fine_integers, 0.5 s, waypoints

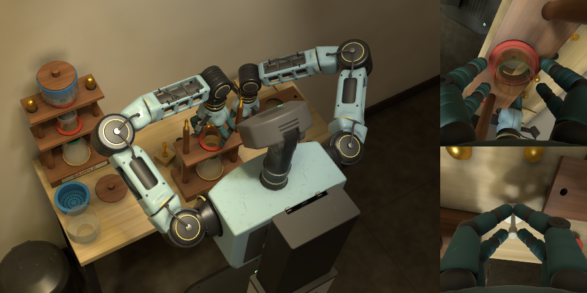R 428 -175 76, 0 0 -100, 17 -98 0, 0, tips 18 -8 131, 19 7 131, -19 13 132, -19 -15 132. L 343 -5 240, -1 -1 -100, 87 50 -1, 62, tips 18 39 131, 19 -39 131, -19 -39 131, -19 39 131. Camera -500 546 1671, 46 -32 -83, -50 -87 6
42770,-17501,7554,-31279,-2734,-45,0,1834,-834,13120,1857,712,13138,-1857,1259,13190,-1857,-1511,13150,34288,-490,23965,-15698,-27178,177,6215,1845,3903,13073,1857,-3932,13075,-1857,-3901,13065,-1857,3912,13066

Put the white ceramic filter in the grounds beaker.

42785,-17455,9346,-31279,-2732,-46,0,1834,1322,11761,1857,-2475,10875,-1857,-2344,10920,-1857,2002,11010,34324,-456,25707,-15698,-27176,177,6248,1824,3868,13045,1857,-3989,13078,-1857,-3961,13063,-1857,3944,13063
